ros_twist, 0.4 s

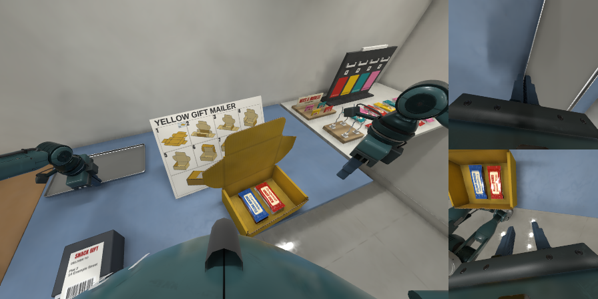R 380 -332 213, 0 14 -99, 64 -76 -11, 36. L 469 501 22, 19 6 -98, 92 33 20, 3. Base. Head 0 45. Camera 111 0 561, 71 0 -71, 0 -100 0

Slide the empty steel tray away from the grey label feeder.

right_twist: {linear: {x: 0.000, y: 0.000, z: 0.000}, angular: {x: 0.00, y: 0.00, z: 0.00}}
right_gripper: {position: 0.036}
left_twist: {linear: {x: 0.127, y: 0.058, z: -0.002}, angular: {x: 0.00, y: 0.00, z: 0.00}}
left_gripper: {position: 0.000}
cmd_vel: {linear: {x: 0.000, y: 0.000}, angular: {z: 0.000}}
head: {pan: 0.00, tilt: 0.00}
